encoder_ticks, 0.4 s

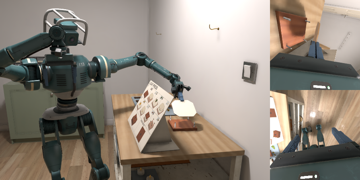R joints 106 32 -70 100 -69 115 -105, 397 -125 334, 0 0 -100, 0 -100 0, 110. L joints 26 103 -57 79 5 46 -11, 437 581 150, 78 -41 -47, 42 -21 88, 2. Torso joints 369. Base. Camera 1360 -336 516, -83 51 -23, 53 85 0
3260,2416,1255,3185,1258,3360,850,110,2339,3222,1401,2945,2108,2575,1922,2,369,0,0,2048

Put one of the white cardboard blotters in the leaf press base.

3260,2416,1255,3185,1258,3360,851,110,2341,3207,1385,2939,2117,2568,1900,0,369,0,0,2048
